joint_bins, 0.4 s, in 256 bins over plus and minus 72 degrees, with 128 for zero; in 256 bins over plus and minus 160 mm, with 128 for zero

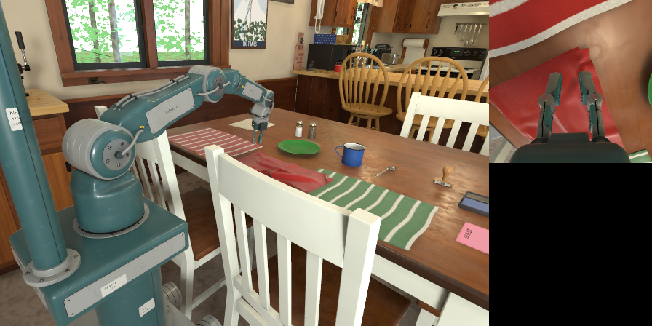R joints 84 68 42 11 64 -63, 136 -714 828, 18 -9 -98, -41 -91 0, 19. Base. Camera -585 248 1232, 58 -71 -39, -77 -64 3

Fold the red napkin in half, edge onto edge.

130 111 159 119 117 158 69 128 128 128
